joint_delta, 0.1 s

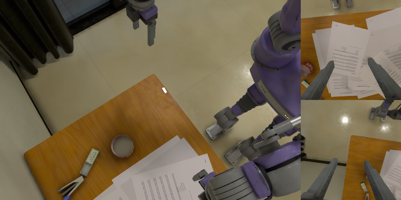R joints 28 7 81 4 83 -31, 398 -392 1083, 0 0 -100, -5 100 0, 63. L joints -11 20 92 -2 82 11, 507 75 990, 0 0 -100, 0 100 0, 80. Torso joints 280. Camera 642 -2 1746, -20 -29 -94, -83 56 0

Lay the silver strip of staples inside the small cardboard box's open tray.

R485484566498499405460
